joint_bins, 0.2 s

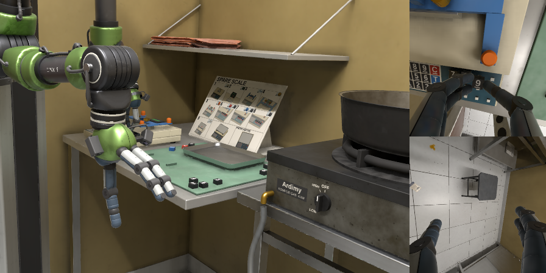R joints 35 -22 118 0 -100 0, 335 -398 148, 48 -34 -81, 66 -47 58, 126, tips 0 -75 146, 12 74 147, -12 74 147. L joints 96 -2 90 21 -112 44, 66 559 80, -11 10 -99, 72 -68 -15, 16, tips 0 17 145, 12 -15 146, -12 -16 146. Torso joints 843. Base. Camera 498 -1076 423, -8 97 -21, 99 9 5

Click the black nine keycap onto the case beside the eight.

128 128 128 128 128 128 255 128 128 128 128 128 128 128 128 128 132 131 121 135 127 133 0 128 128 128 128 128 128 128 128 128 128 128 128 128
